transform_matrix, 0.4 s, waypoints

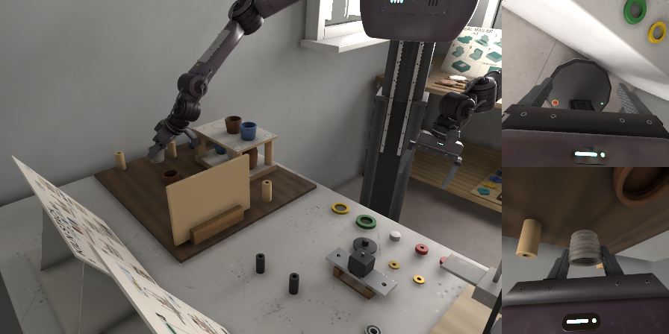R 396 -703 775, 12 -63 -77, 98 20 0, 50. L 213 114 788, 22 -19 -96, 5 -98 20, 110. Base. Camera 1225 82 1322, -78 -40 -49, -45 89 -1
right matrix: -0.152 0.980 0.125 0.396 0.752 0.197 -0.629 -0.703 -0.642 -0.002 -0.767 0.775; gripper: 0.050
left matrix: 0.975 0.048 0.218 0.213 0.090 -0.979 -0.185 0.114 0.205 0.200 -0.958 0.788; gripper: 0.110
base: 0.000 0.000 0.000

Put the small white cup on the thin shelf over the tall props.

right matrix: -0.091 0.993 0.073 0.332 0.761 0.117 -0.638 -0.639 -0.642 -0.002 -0.767 0.892; gripper: 0.045
